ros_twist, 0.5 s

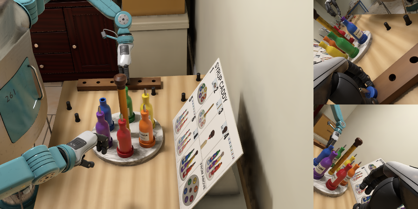R 422 -148 193, 16 38 -91, 38 83 41, 30, tips 15 24 124, 24 69 125, 6 69 125. L 331 407 39, 5 -3 -100, -29 96 -4, 20, tips 15 -25 125, 24 -61 125, 6 -60 124. Base. Camera 789 -874 1026, -20 74 -64, 97 23 -4

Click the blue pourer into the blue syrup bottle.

right_twist: {linear: {x: 0.000, y: 0.000, z: 0.000}, angular: {x: 0.00, y: 0.00, z: 0.00}}
right_gripper: {position: 0.030}
right_thumb: {thumb_x: 0.000, thumb_y: 0.000, thumb_z: 0.000}
right_index: {index_x: 0.000, index_y: 0.000, index_z: 0.000}
right_middle: {middle_x: 0.000, middle_y: 0.000, middle_z: 0.000}
left_twist: {linear: {x: -0.002, y: -0.001, z: 0.002}, angular: {x: 0.00, y: 0.00, z: 0.00}}
left_gripper: {position: 0.001}
left_thumb: {thumb_x: 0.000, thumb_y: 0.000, thumb_z: 0.000}
left_index: {index_x: 0.000, index_y: 0.000, index_z: 0.000}
left_middle: {middle_x: 0.000, middle_y: 0.000, middle_z: 0.000}
cmd_vel: {linear: {x: 0.000, y: 0.000}, angular: {z: 0.000}}
